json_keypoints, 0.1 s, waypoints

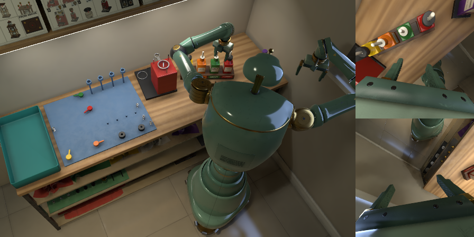R 397 -261 1186, 0 0 -100, 0 100 0, 110. L 489 226 1060, 2 0 -100, -26 -96 -1, 60. Base. Camera -911 80 2451, 53 15 -83, 32 -95 4
{"right": {"points": [397.0, -260.6, 1305.7, 397.0, -325.7, 1185.7, 397.0, -195.7, 1185.6]}, "left": {"points": [486.1, 226.1, 1180.4, 478.0, 187.7, 1060.1, 499.1, 265.1, 1060.7]}, "base": [0.0, 0.0, 0.000]}

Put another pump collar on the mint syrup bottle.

{"right": {"points": [396.7, -260.4, 1305.5, 396.7, -325.4, 1185.5, 396.7, -195.4, 1185.5]}, "left": {"points": [394.4, 293.5, 1192.7, 405.4, 254.8, 1072.8, 383.6, 332.0, 1072.7]}, "base": [-0.2, 0.4, 0.000]}
